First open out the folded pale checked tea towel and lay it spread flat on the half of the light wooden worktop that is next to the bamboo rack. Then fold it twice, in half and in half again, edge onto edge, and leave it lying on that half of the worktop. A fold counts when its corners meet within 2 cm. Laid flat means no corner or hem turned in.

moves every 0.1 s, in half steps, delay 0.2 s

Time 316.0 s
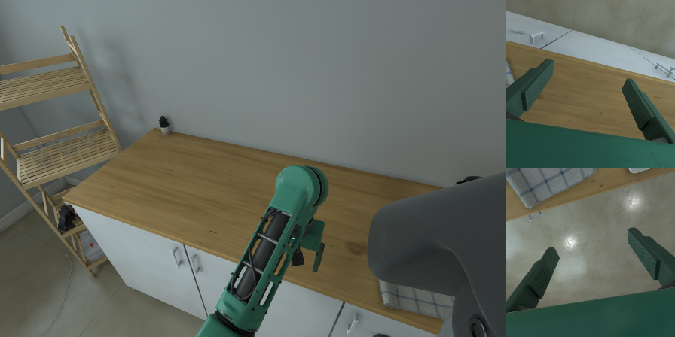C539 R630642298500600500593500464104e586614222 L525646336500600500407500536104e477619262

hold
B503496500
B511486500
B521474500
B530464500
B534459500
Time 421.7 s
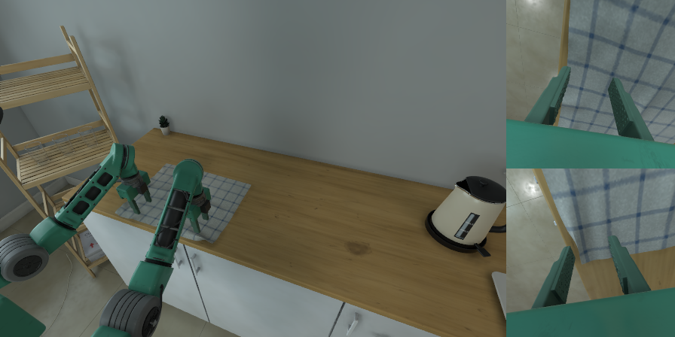C539 R453684393500600500536499593045e432654306 L392686417500600500536500593056e340654344

hold
hold
hold
hold
R493510499500500500497e498496493 L515508494
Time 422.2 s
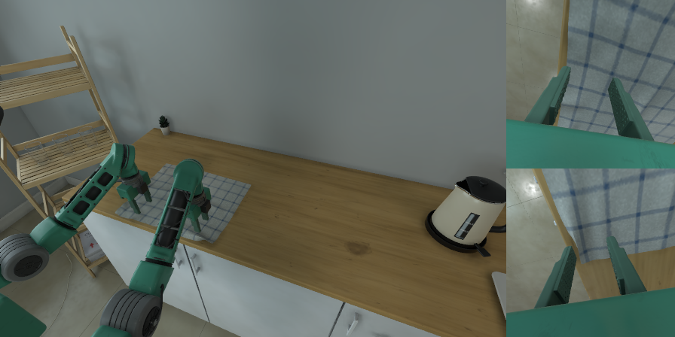C539 R453685393500600500536500593045e432654307 L392686417500600500536500593056e340654344

R485522496500500500493e493502489 L533518487
R478536493 L552528479
R476544492500500500491 L556536478
R479542494 L545536482
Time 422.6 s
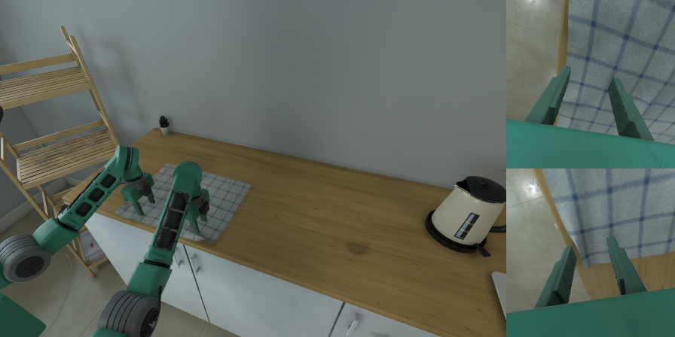C539 R450689392500600500536500593042e431655305 L398690415500600499536501593056e343655344

R488542496 L527536491
R494534498 L511528496
R499522502500500500505 L504518498
L501510498
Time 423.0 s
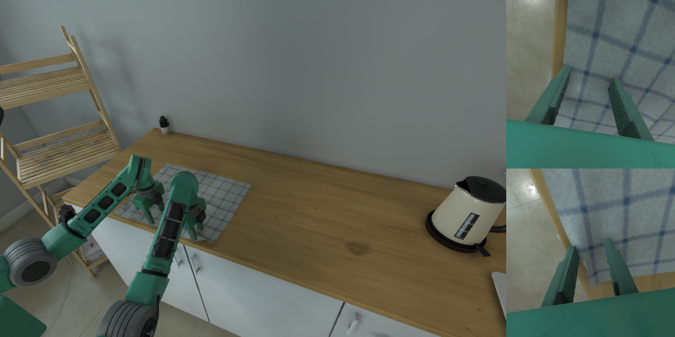C539 R447697391500600500536500593036e429661302 L404697412500600500536500593055e345658343

R502506504500500500510
R506504502
R509504502499500502511
R514506495
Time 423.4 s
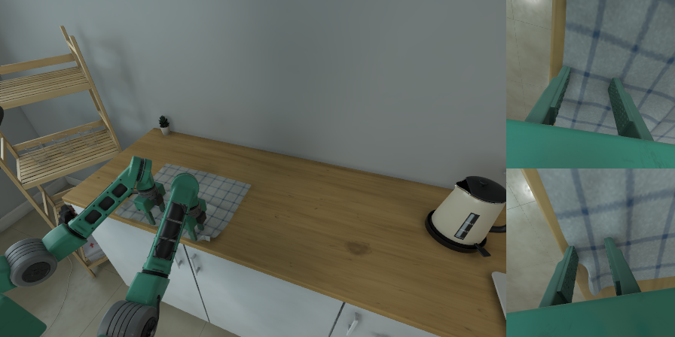C539 R448697393500600501536499593045e429660303 L405697413500600500536500593055e345658343

R518506494498500499505
R521506493
R521506493500500500505
R523506493 L497510498
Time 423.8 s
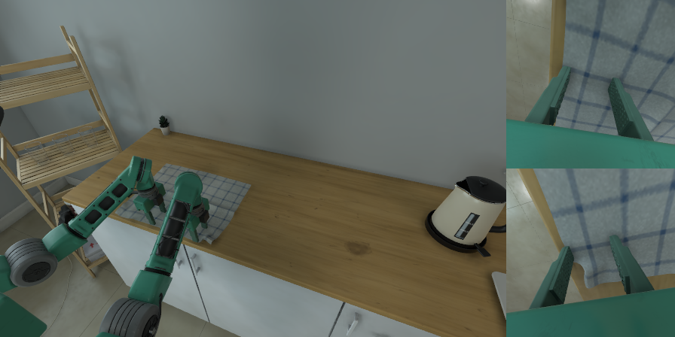C539 R450697393500600500536500593054e431660304 L405697413500600500536500593055e345658343

R523506493
hold
R509506495
hold
